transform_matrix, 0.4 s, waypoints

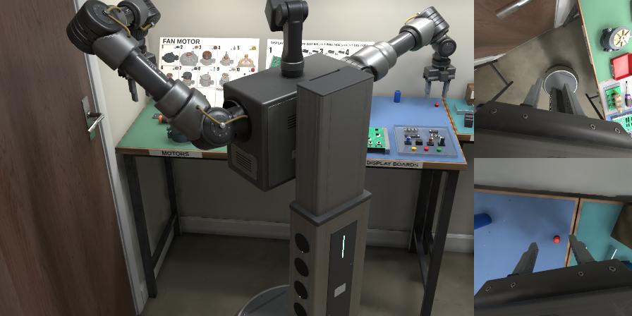R 162 -864 46, 0 0 -100, -47 -88 0, 61. L 428 280 303, 0 0 -100, 13 -99 0, 39. Base. Camera -976 905 962, 71 -49 -51, -59 -81 -4
right matrix: 0.883 -0.469 0.000 0.162 -0.469 -0.883 0.000 -0.864 0.000 0.000 -1.000 0.046; gripper: 0.061
left matrix: 0.992 0.126 -0.002 0.428 0.126 -0.992 -0.003 0.280 -0.002 0.003 -1.000 0.303; gripper: 0.039
base: 0.000 0.000 0.000

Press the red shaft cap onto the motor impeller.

right matrix: 0.879 -0.476 0.000 0.154 -0.476 -0.879 0.000 -0.867 0.000 0.000 -1.000 0.017; gripper: 0.032
left matrix: 0.992 0.126 -0.001 0.428 0.126 -0.992 -0.003 0.280 -0.002 0.003 -1.000 0.303
